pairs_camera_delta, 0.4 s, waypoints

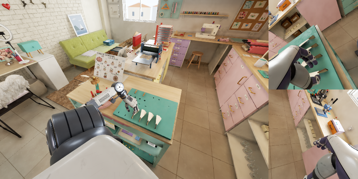R 446 151 276, 0 74 67, 93 -25 28, 96, tips 15 -12 123, 21 106 124, 4 106 125, -13 107 122, -28 104 102. L -22 167 745, 0 77 64, -94 -23 27, 26, tips 15 -26 124, 24 -67 125, 6 -67 125, -10 -41 66, -21 -39 60. Head 51 42. Camera 719, 0 -74 -67

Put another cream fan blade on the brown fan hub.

R: position x=+0 y=+0 z=+0 rotation rx=+0.1 ry=+0.0 rz=+0.0 | L: position x=+8 y=+16 z=+6 rotation rx=+0.0 ry=+3.7 rz=+3.3 grip=-1 thumb thumb_x=+0 thumb_y=+0 thumb_z=+0 middle middle_x=+0 middle_y=+0 middle_z=+0 little little_x=+0 little_y=+0 little_z=+0
